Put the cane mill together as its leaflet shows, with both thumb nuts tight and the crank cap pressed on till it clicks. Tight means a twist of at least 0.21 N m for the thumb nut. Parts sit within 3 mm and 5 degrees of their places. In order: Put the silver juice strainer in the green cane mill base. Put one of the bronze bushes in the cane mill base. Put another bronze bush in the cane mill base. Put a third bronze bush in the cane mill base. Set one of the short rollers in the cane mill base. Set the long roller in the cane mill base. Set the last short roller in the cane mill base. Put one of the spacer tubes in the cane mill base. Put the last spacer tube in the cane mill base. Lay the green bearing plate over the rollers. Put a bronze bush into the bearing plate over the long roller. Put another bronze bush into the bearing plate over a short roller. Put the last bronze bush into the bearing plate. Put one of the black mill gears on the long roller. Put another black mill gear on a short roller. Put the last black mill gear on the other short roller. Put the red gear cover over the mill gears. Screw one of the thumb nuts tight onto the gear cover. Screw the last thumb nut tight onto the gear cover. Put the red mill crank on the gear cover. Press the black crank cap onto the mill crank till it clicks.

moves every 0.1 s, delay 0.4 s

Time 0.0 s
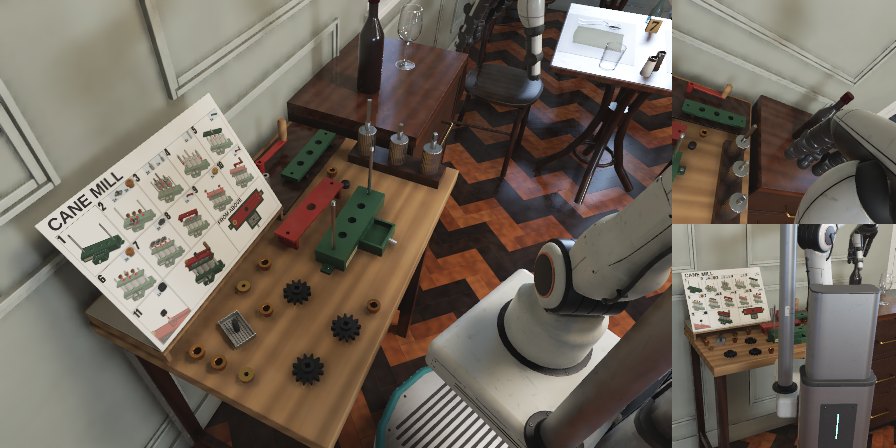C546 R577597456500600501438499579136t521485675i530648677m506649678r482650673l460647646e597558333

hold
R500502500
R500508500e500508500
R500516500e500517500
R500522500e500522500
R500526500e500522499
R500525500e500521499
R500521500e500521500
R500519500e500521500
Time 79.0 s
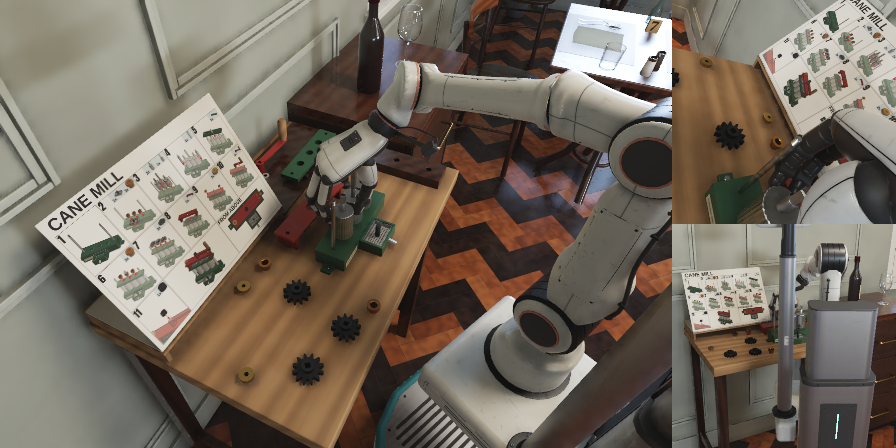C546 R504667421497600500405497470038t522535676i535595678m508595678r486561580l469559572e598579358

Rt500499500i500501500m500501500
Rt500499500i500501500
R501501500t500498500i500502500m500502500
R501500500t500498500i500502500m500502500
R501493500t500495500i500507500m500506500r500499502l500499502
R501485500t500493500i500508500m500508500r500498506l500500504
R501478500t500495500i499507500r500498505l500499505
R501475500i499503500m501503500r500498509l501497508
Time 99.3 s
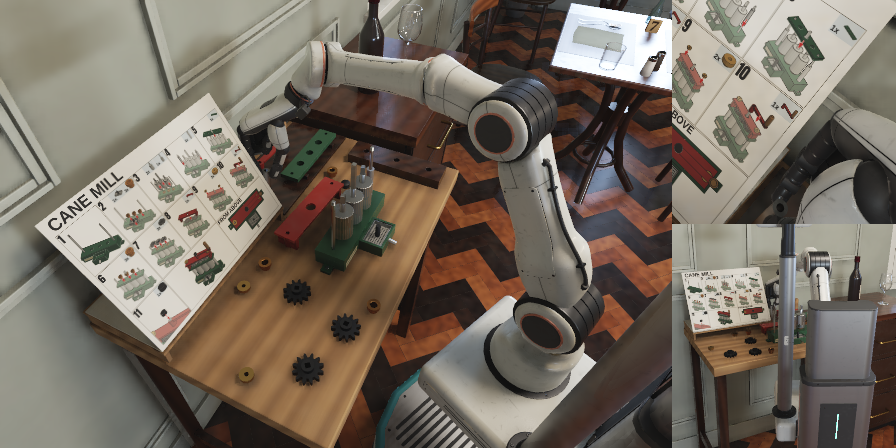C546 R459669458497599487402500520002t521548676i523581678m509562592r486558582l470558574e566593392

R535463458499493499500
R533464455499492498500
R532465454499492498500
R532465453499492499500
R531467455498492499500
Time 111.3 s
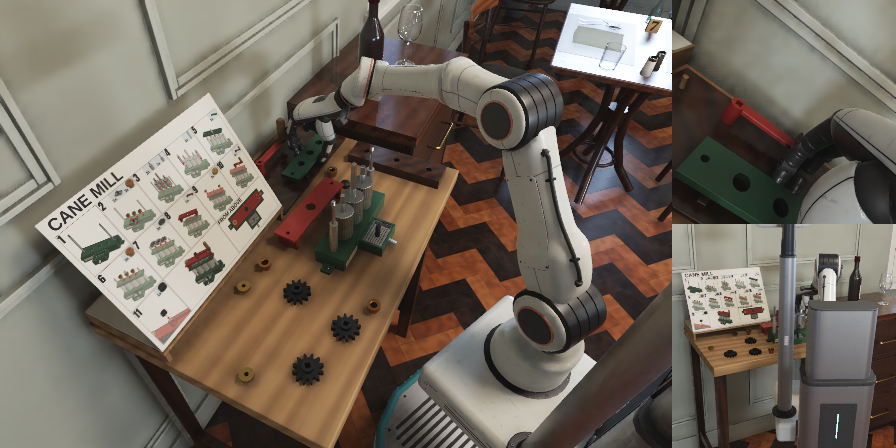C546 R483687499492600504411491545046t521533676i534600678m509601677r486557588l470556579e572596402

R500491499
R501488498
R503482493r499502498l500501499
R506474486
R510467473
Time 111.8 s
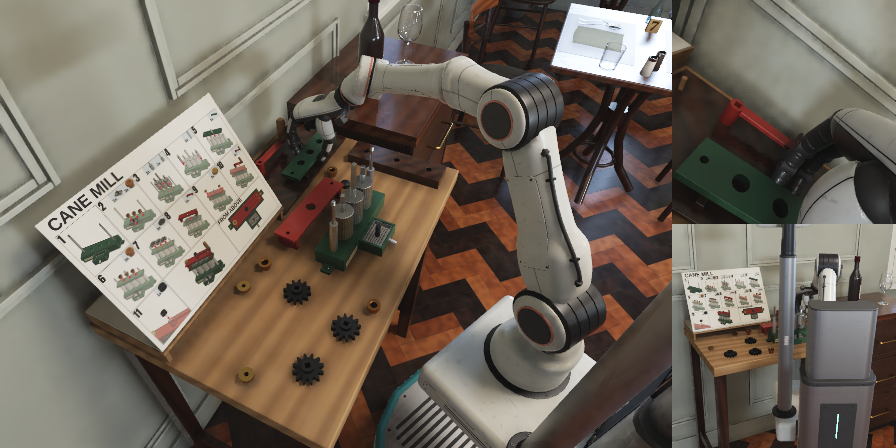C546 R483686499492600504411491545046t521532676i534600678m509600677r486558583l470558575e572595402

R515463462r500502499
R517463456
R517463454
R517464455499500499500
R517463455
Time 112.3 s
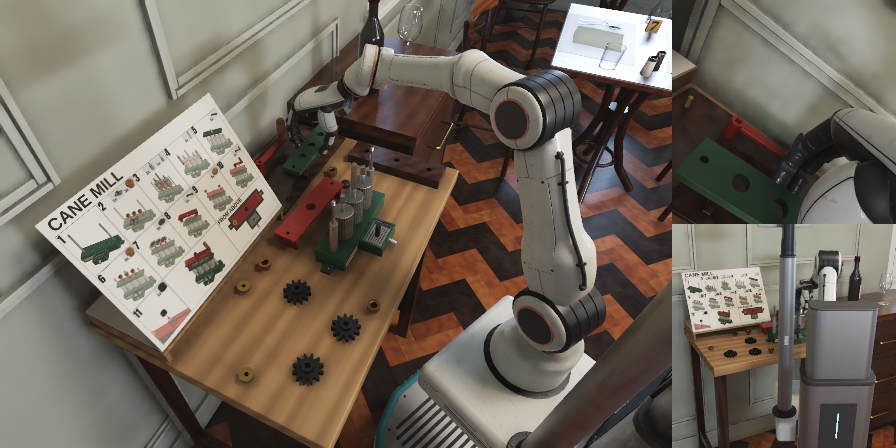C546 R486676493491600504411490545046t521533676i534600678m509600677r486560580l469559573e576590395

R517462455
R516462455
R517463455
R519465455
R521471455
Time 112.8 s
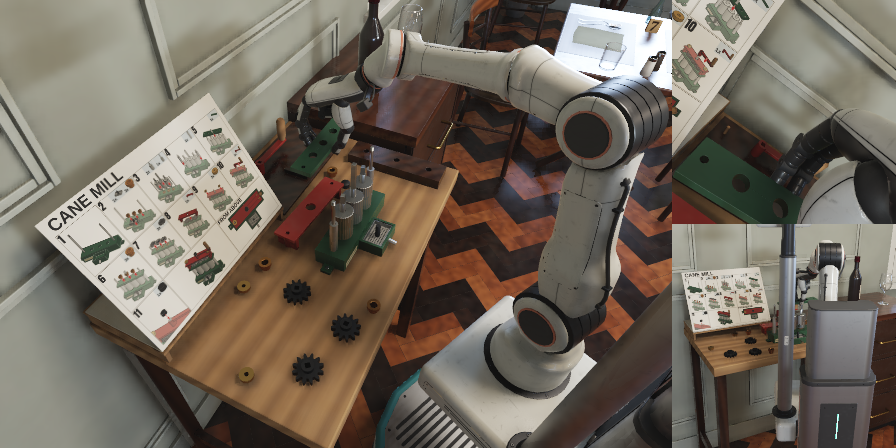C546 R494656469490599505412489545046t521533676i534600678m509600677r486561579l469559572e590581371

R522477458
R520486465
R516495474499499498500
R510505486
R504509495
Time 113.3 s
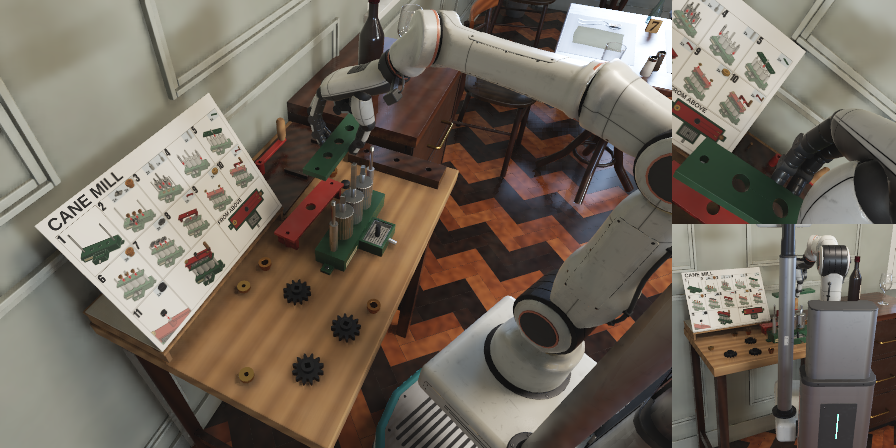C546 R504639444490599505412489546046t521533676i534600678m509600677r486561579l469559572e605580350

R501507499
hold
R501499500499500500500
hold
hold
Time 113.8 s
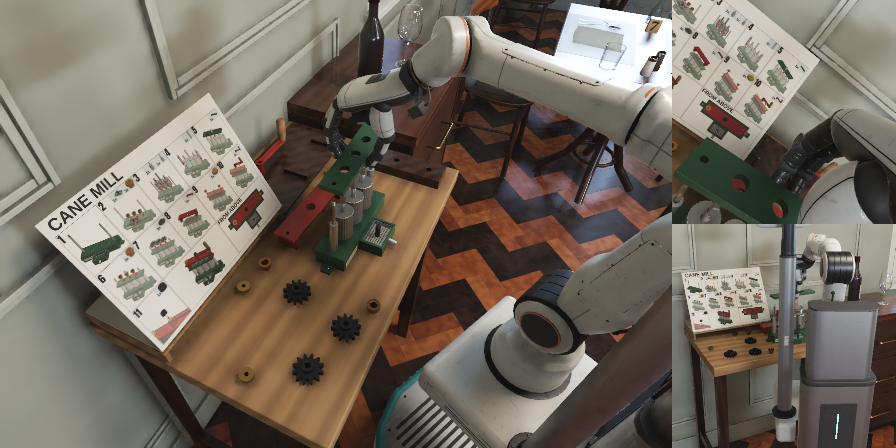C546 R511638432492600505411490545046t521533676i534600678m509600677r486561579l469559572e614583340

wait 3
R500499501
hold
hold
R501498500
hold
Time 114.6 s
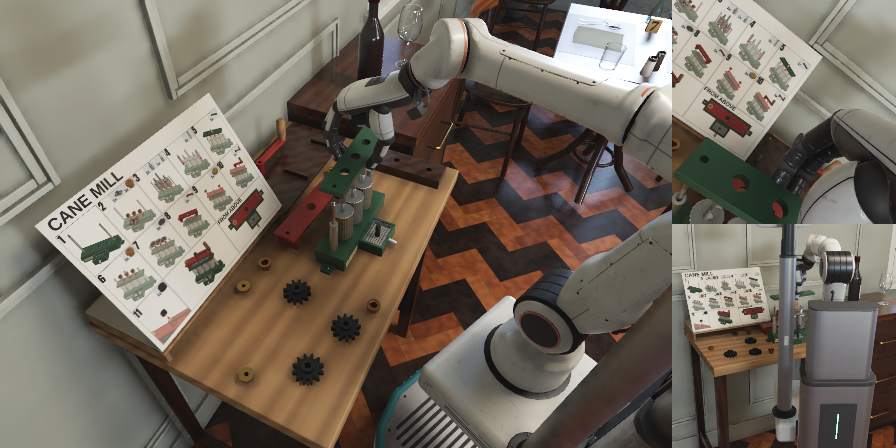C546 R511639432492600504411491545046t521533676i534600678m509600677r486561579l469559572e613583340

R501501500
R501508500499500500500
R500512500
R500513501499500500500
R500509501499500500500
R501504500
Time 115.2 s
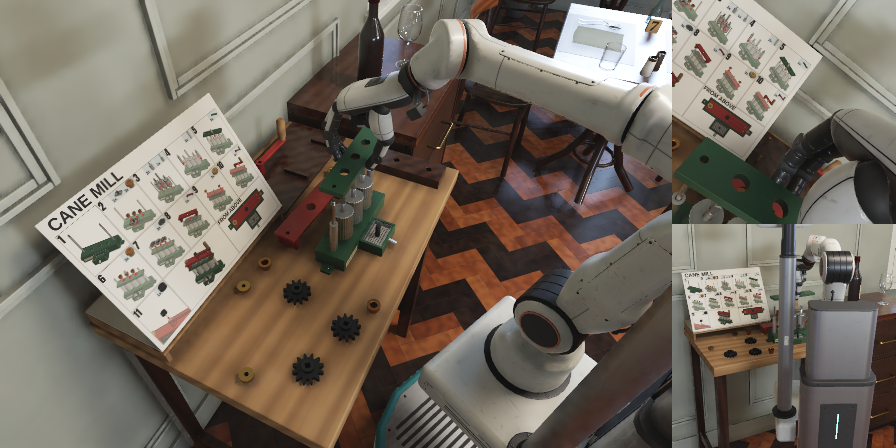C546 R511640432492600504411491545046t521533676i534600678m509600677r486561579l469559572e613582341

hold
hold
hold
R501501500
R501504500
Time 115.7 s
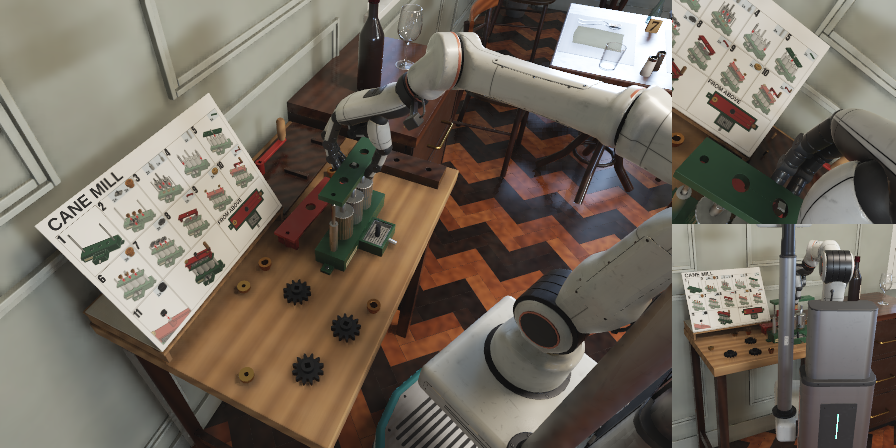C546 R510645432492600502411492545046t521533676i534600678m509600677r486561579l469559572e612582341

R501505500
R500504500
R500502500
hold
hold
hold
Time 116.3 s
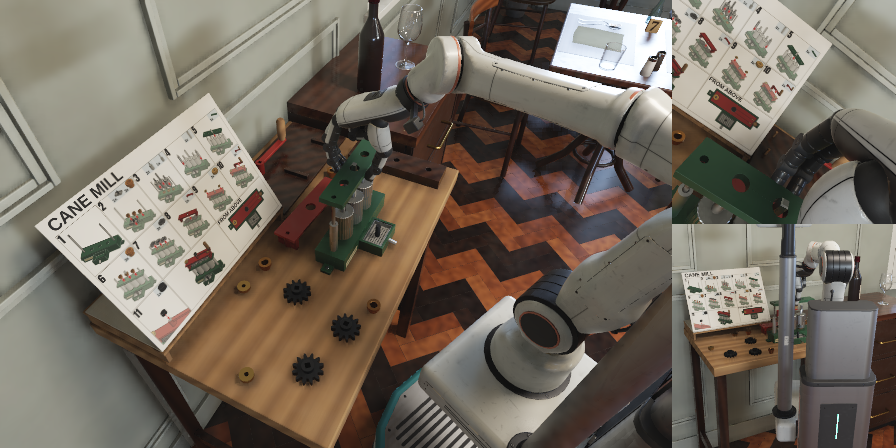C546 R510647432492600502411492545046t521533676i534600678m509600677r486561579l469559572e612582341

R501501500
R501503500
R501504500
R501503501
hold
hold
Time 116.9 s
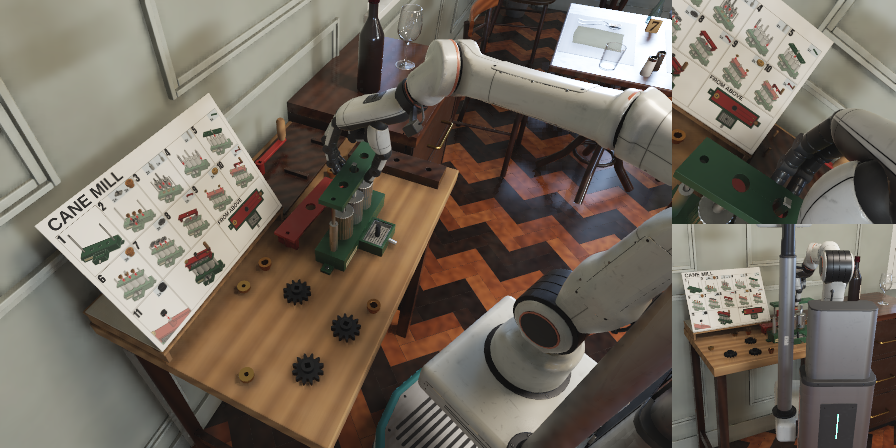C546 R510648432492600502411492545046t521533676i534600678m509600677r486561579l469559572e612582341

hold
R501507500
R501516500
R500522500
R500521500
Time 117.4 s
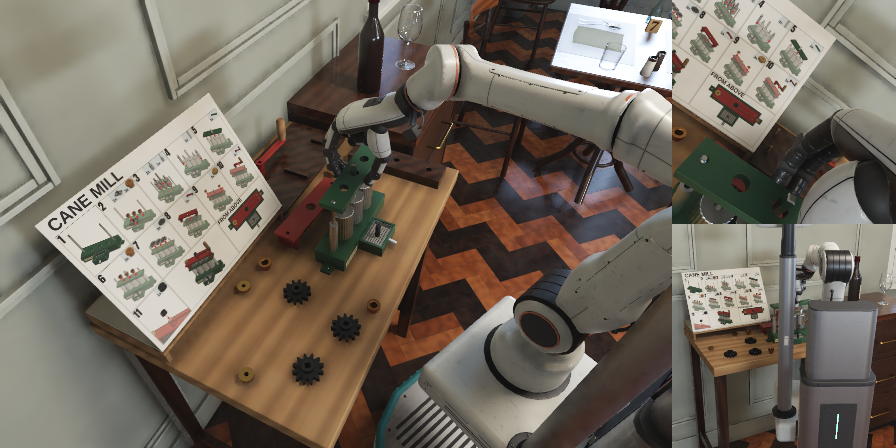C546 R510650433492600502411492545046t522533676i534600678m509600677r486561579l469559572e612582342

R501517500
R501512500
R501506500
hold
Rt503529492m499488497
